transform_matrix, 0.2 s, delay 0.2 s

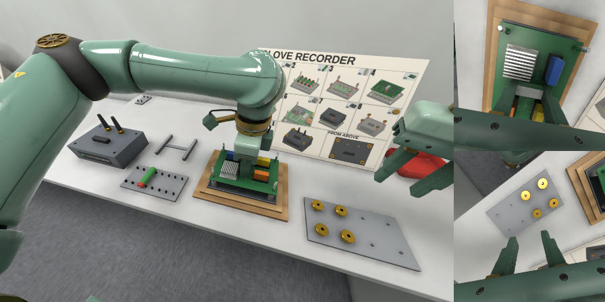R 452 -218 973, 0 0 -100, 34 94 0, 38. L 490 42 884, 0 0 -100, 100 0 0, 39. Base. Camera 235 22 1187, 68 19 -70, 27 -96 0
right matrix: -0.939 0.343 0.003 0.452 0.343 0.939 0.001 -0.218 -0.003 0.002 -1.000 0.973; gripper: 0.038
left matrix: 0.000 1.000 -0.001 0.490 1.000 0.000 -0.001 0.042 -0.001 -0.001 -1.000 0.884; gripper: 0.039
base: 0.000 0.000 0.000

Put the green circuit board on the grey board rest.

left matrix: -0.001 1.000 -0.001 0.490 1.000 0.001 0.000 0.041 0.000 -0.001 -1.000 0.896; gripper: 0.000
